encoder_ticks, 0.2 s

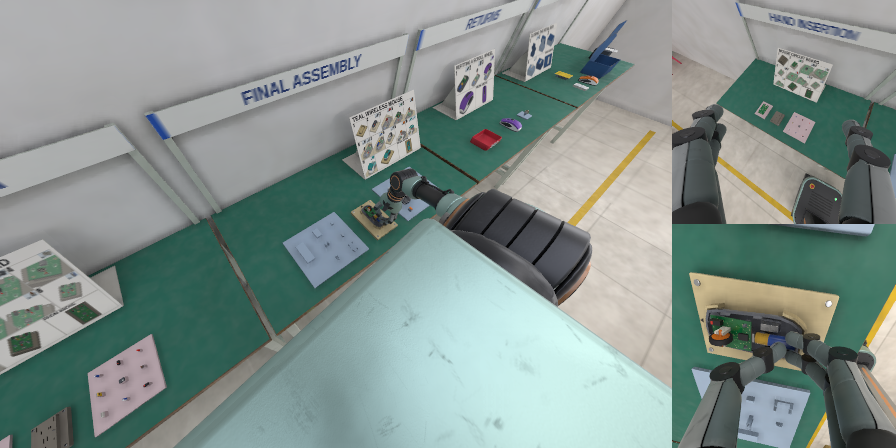R joints -6 48 70 59 -65 156, 380 -557 46, 13 8 -99, -99 -10 -13, 0, tips 0 -6 143, 12 10 146, -12 8 146. L joints 54 146 142 -60 71 -39, 302 378 700, 63 37 -68, 39 -91 -13, 126, tips 0 75 145, 12 -74 147, -12 -74 147. Torso joints 872. Base. Head -42 56. Camera 101 -46 814, 42 -38 -83, -67 -74 0
1979,2595,2846,2714,1303,3820,0,0,-6,143,12,10,146,-12,8,146,2660,3709,3661,1364,2858,1604,126,0,75,145,12,-74,147,-12,-74,147,872,0,0,2048,1570,2684

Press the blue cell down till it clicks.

1991,2585,2829,2706,1302,3810,19,0,-24,150,12,10,147,-12,13,148,2652,3726,3659,1372,2843,1599,126,0,75,145,12,-74,147,-12,-74,147,872,0,0,2048,1570,2684
